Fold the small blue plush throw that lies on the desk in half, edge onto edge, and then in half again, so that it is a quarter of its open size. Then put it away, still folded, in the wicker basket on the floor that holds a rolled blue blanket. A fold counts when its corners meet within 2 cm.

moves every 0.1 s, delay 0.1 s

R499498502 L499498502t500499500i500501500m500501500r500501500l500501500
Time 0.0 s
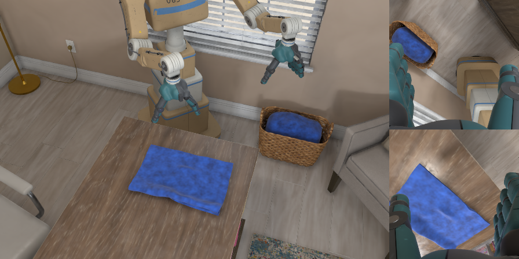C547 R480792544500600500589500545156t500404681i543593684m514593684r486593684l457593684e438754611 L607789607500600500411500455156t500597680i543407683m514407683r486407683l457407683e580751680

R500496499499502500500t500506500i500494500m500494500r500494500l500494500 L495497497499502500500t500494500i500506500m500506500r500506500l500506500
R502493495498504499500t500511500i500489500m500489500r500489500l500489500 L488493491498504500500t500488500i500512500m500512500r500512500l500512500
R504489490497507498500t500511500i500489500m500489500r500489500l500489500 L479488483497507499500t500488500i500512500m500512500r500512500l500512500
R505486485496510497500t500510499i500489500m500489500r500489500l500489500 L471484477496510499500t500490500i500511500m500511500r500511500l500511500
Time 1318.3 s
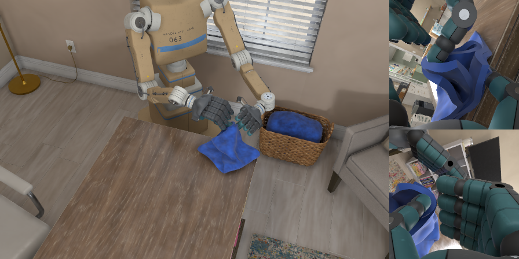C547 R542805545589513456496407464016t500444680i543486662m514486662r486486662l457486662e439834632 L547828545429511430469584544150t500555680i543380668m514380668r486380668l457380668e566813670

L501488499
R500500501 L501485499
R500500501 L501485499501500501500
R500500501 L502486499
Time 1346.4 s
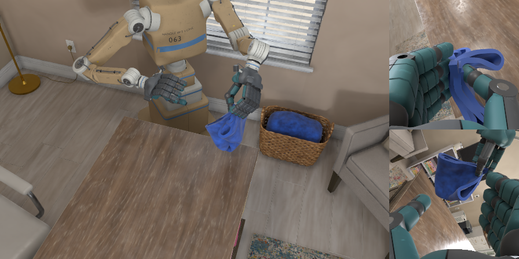C547 R485792569590506457488409461092t500444680i543562684m514562684r486562684l457562684e358805641 L545768525467564431424526560008t500522681i543488683m514488683r486488683l457488683e558760646

L501482502506492504500
L501489503504495503500
L500495504501498501500
hold
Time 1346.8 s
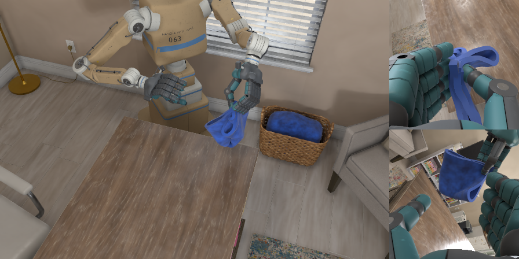C547 R485792569590506457488409461092t500444680i543562684m514562684r486562684l457562684e358805641 L546764524470568433419519555008t500522681i543488683m514488683r486488683l457488683e556751646

hold
hold
hold
hold
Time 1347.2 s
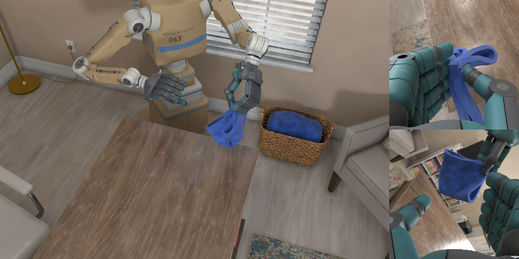C547 R485792569590506457488409461092t500444680i543562684m514562684r486562684l457562684e358805641 L546764524470567432419519555008t500522680i543488683m514488683r486488683l457488683e556751646

hold
hold
hold
R498493499500501501500 L498499508497505499500
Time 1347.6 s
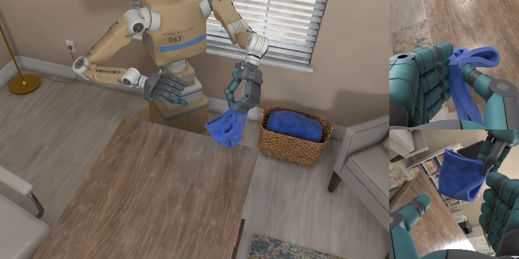C547 R485792569590506457488409461092t500444680i543562684m514562684r486562684l457562684e358805641 L546764524470567432419519555008t500522680i543488683m514488683r486488683l457488683e556751646

R496489496501502503500 L495500511495510497500
R496488495501503504500 L496501512494512496500
R496488495501503503500 L495499511493513495500
R495487496501502503500 L495500511493512496500
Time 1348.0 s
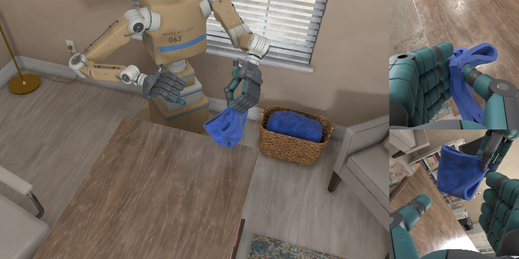C547 R484788566588511454491409460092t500444680i543562684m514562684r486562684l457562684e355796637 L544765528463563432430530565008t500522681i543489683m514488683r486488683l457489683e559760647

R495487496501502503500 L494500511493512496500
R495488496501503503500 L494501512493512496500
R495488496501503504500 L494500511493512496500
R495487496501502504500 L495500511493512497500
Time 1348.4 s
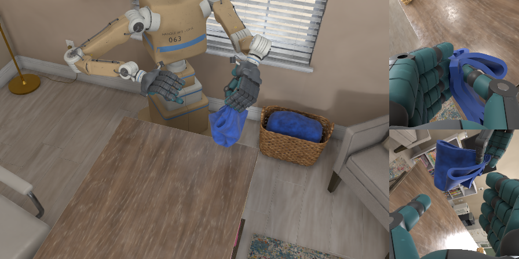C547 R482784563586517452495410458092t500444680i543562684m514562684r486562684l457562684e353783633 L541765531455558432445542572007t500522680i543489683m514489683r486489683l457489683e562768648

R495487496501502503500 L495500512493512497500
R495488496501503503500 L494500512493512497500
R495488496501503503500 L494500511493512497500
R494488496501502503500 L495500511492512497500
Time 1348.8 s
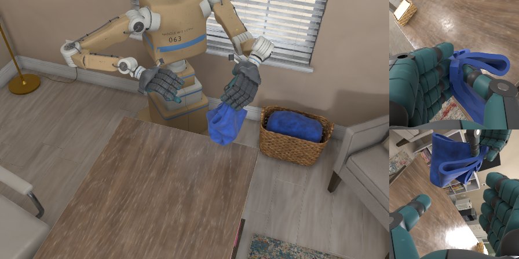C547 R481780560583523450498410456092t500444680i543562684m514562684r486562684l457562684e352773631 L538766535446553435461552576006t500521680i543489683m514489683r486489683l457489683e564772650

R494489496501502504500 L495500511492512497500
R495488496501502504500 L495500512492511497500
R495488497501502503500 L495499512492511497500
R494488496501502503500 L495501512492511497500
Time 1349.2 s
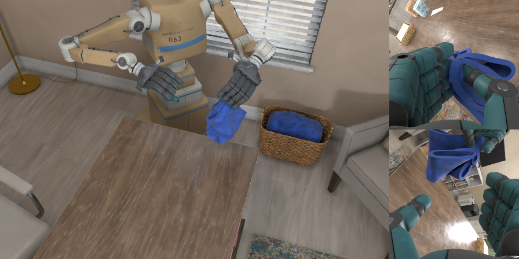C547 R479776557581528448501411454092t500444680i543562684m514562684r486562684l457562684e352764629 L536767540438548439476563574006t500521680i543489683m514489683r486489683l457489683e566776652

R494488496501503503500 L494499511491511497500
R494489496501503503500 L494500511491511498500
R495489497501502503500 L495500511492510498500
R496492499 L497499508495506499500
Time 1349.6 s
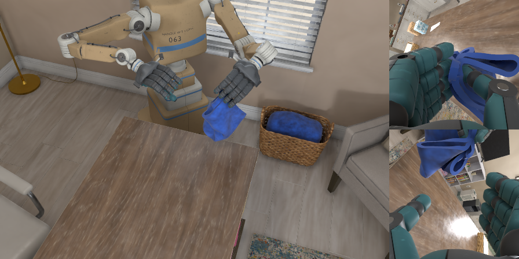C547 R477772554577533446504413451092t500444680i543562684m514562684r486562684l457562684e353759628 L534767544430543443490573567006t500521680i543489683m514489683r486489683l457489683e568780653

hold
L500498503500501500500
hold
hold
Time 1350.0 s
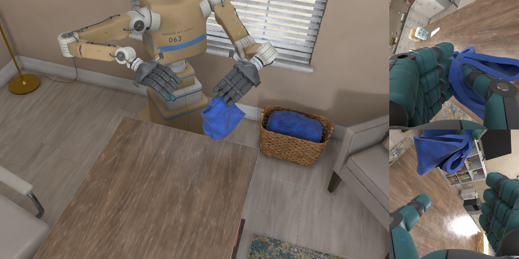C547 R477771553577534446504413451092t500444680i543562684m514562684r486562684l457562684e353759628 L533767544429542444492574567006t500521680i543489683m514489683r486489683l457489683e568780653

hold
R498498503
L501499502
R497498504
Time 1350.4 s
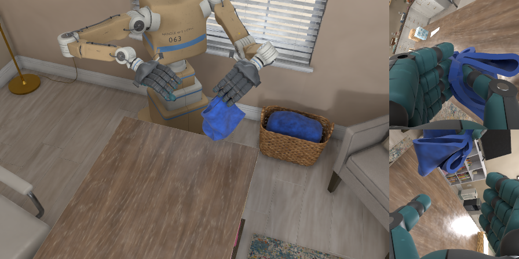C547 R477771553577534446504413451092t500444680i543562684m514562684r486562684l457562684e353759628 L533767544429542444492574567006t500521680i543489683m514489683r486489683l457489683e568780653

hold
hold
hold
hold
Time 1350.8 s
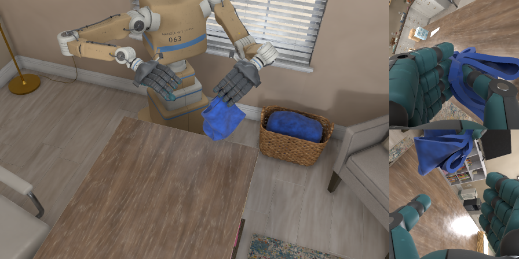C547 R477772554577534446504413451092t500444680i543562684m514562684r486562684l457562684e353757628 L533767544429542444492574567006t500521680i543489683m514489683r486489683l457489683e568780653

hold
hold
hold
hold
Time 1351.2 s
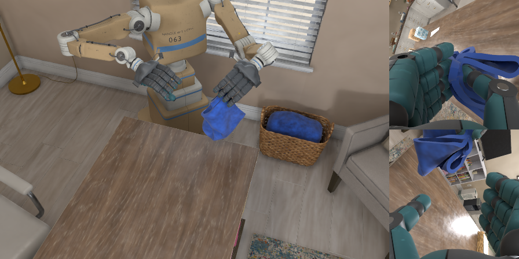C547 R477772554577534446504413451092t500444680i543562684m514562684r486562684l457562684e353757628 L533767544429542444492574567006t500521680i543489683m514489683r486489683l457489683e568780653

hold
hold
R507499499502502499500
R517500496505504497500
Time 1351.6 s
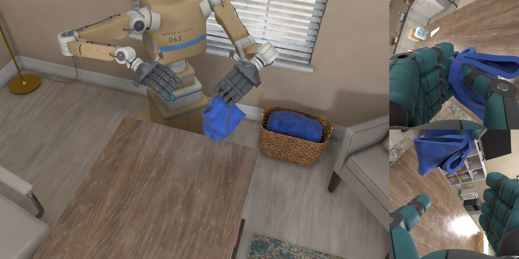C547 R478772553577534446503413450092t500444680i543562684m514562684r486562684l457562684e354764626 L533767545429542444492574567006t500521680i543489683m514489683r486489683l457489683e568780653

R523502494508505496500
R526502493508506496500
R527502494508506496500
R527502494508506496500
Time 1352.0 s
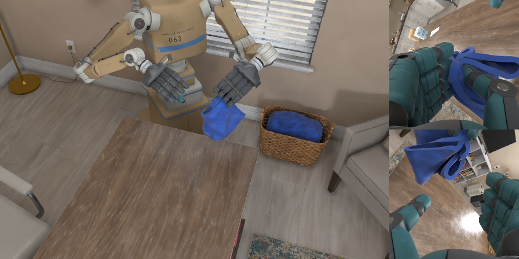C547 R488774549575536444494420440092t500444680i543562684m514562684r486562684l457562684e376794614 L533768544429542444492574567006t500521680i543489683m514489683r486489683l457489683e568780653

R525502494507506496500
R522502495506505496500
R520502496506504497500
R519501496506504497500
